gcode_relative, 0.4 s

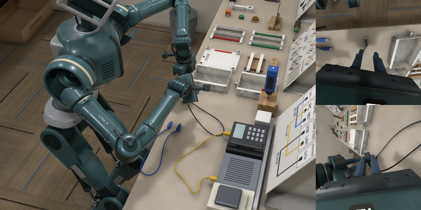R 429 110 159, 12 80 -59, 42 -58 -70, 15. L 367 206 116, 9 9 -99, 28 95 11, 30. Base. Camera 753 -1365 1293, -24 74 -63, 95 31 0

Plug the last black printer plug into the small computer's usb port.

T1 G91 G1 X0.0 Y0.0 Z0.0 A0.0 B0.0 C0.0 S0.0
T2 G91 G1 X-11.3 Y-2.2 Z-40.3 A-5.0 B4.1 C21.5 S30.0
